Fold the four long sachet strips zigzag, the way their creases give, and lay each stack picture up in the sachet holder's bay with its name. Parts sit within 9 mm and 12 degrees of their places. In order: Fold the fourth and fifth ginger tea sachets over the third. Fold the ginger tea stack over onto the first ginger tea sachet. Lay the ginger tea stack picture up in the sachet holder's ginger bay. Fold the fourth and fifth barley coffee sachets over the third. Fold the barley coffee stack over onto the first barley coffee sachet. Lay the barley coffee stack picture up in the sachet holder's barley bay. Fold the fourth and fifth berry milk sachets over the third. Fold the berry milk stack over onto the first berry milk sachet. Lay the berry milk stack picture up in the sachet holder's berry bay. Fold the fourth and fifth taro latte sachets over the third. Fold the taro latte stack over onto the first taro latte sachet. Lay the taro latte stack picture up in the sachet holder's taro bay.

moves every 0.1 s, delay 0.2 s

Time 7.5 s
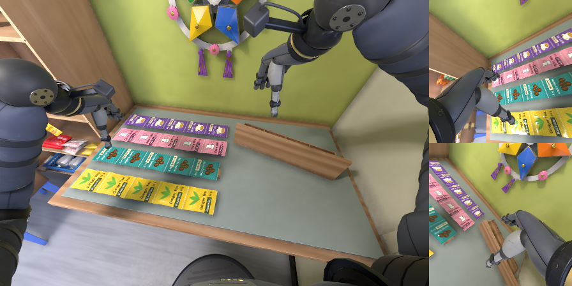C548 R531553337500600500488500599096t515488623i521606624m504606625r487607622l472604602e607538305 L426579336500600500512500401096t515512623i521394624m504394625r487393622l472396602e385588277 E493548

hold
R500497500 L500497500
R500490500e500491500 L500490500e500490501
R500482500e500482500 L500482500e500482501
R500477499e499478500 L500477499e501478501
R500476499e499478501 L500476499e501478501
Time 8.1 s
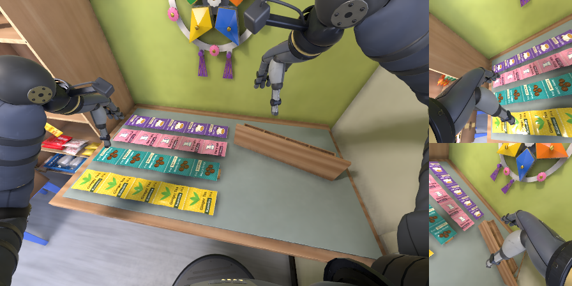C548 R531552337500600500488500599096t515488623i521606624m504606625r487607622l472604602e607539305 L426578336500600500512500401096t515512623i521394624m504394625r487393622l472396602e385589277 E493548

R500479500e500479500 L500479500e500479499
R500487500e502483499 L500487500e499484496
R500495500 L500495500
hold
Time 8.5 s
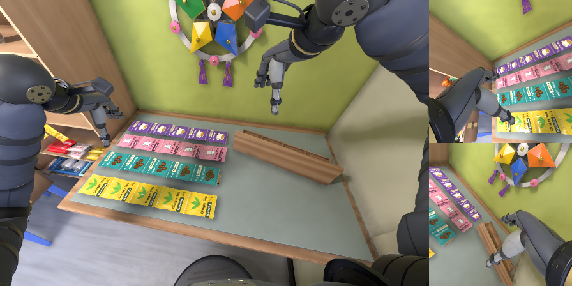C548 R531552337500600500488500599096t515488623i521606624m504606625r487607622l472604602e607538305 L426577336500600500512500401096t515512623i521394624m504394625r487393622l472396602e385588278 E493548

hold
hold
hold
Le496496498
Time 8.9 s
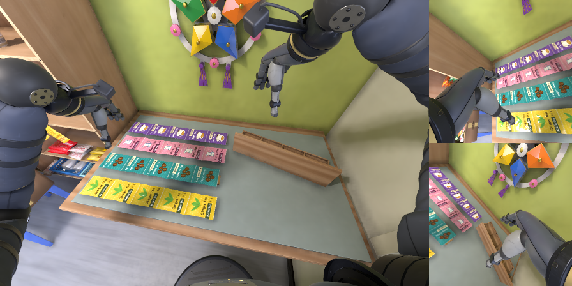C548 R531553337500600500488500599096t515488623i521606624m504606625r487607622l472604602e607538305 L426579336500600500512500401096t515512623i521394624m504394625r487393622l472396602e385588277 E493548

Le486485493
Le478474488
Le476469486
Le479468486
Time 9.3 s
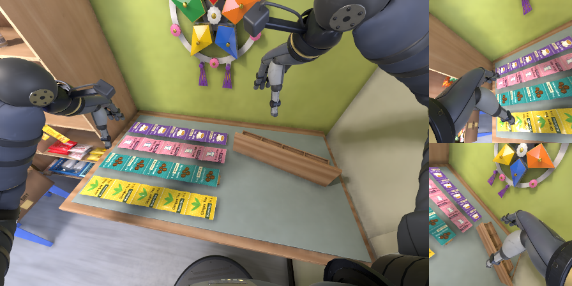C548 R531553337500600500488500599096t515488623i521606624m504606625r487607622l472604602e607538305 L426579336500600500512500401096t515512623i521394624m504394625r487393622l472396602e382585276 E493548

Le482469487
Le484470487
Le487471488
Le489471489
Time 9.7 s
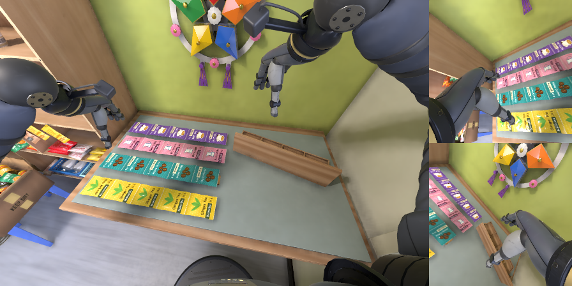C548 R531553337500600500488500599096t515488623i521606624m504606625r487607622l472604602e607538305 L426579336499600500512500401096t515512623i521394624m504394625r487393622l472396602e373572270 E493548

Le491472489
Le494473491
Le494475491
Re500502500 Le496478492
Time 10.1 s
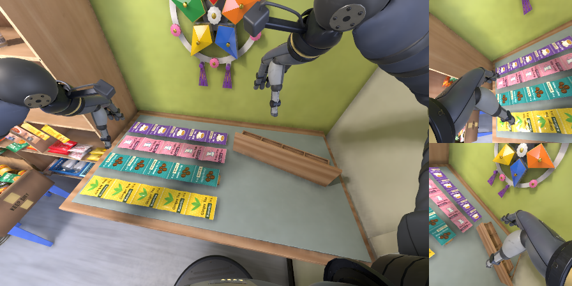C548 R531553337500600500488500599096t515488623i521606624m504606625r487607622l472604602e607538305 L426579336500600500512500401096t515512623i521394624m504394625r487393622l472396602e369559265 E493548

Le498476493
Le498478493
Le500477494
Le500477493
